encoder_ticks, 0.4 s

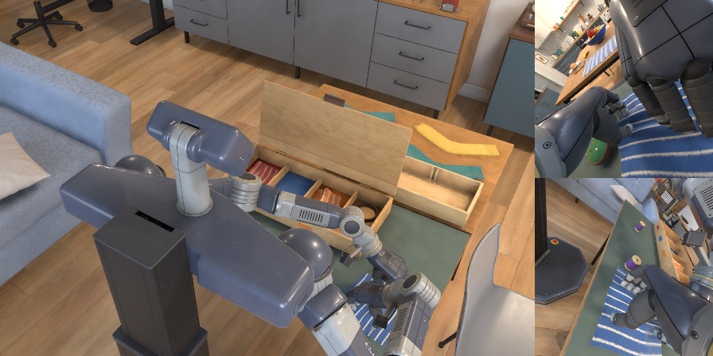R joints 106 66 -103 110 100 -76 -77, 290 -296 34, 0 2 -100, 20 98 2, 56, tips 15 11 125, 21 82 125, 4 82 125, -13 82 122, -28 85 109. L joints -26 68 -78 44 86 -41 -29, 415 -319 17, 0 -12 -99, -4 99 -12, 19, tips 15 -32 123, 21 -65 125, 4 -66 125, -13 -66 122, -28 -68 109. Torso joints 525. Base. Camera -506 -506 1207, 64 40 -66, 53 -85 0
3257,2799,874,3301,3188,1188,1173,56,15,11,125,21,82,125,4,82,125,-13,82,122,-28,85,109,1749,2817,1156,2544,3028,1584,1720,19,15,-32,123,21,-65,125,4,-66,125,-13,-66,122,-28,-68,109,525,0,0,2048

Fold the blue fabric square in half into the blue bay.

3253,2797,872,3300,3184,1190,1176,61,15,8,125,21,85,125,4,85,125,-13,86,122,-28,87,109,1753,2821,1156,2553,3024,1579,1728,26,15,-25,125,21,-68,126,4,-69,125,-13,-69,122,-28,-71,109,525,0,0,2048
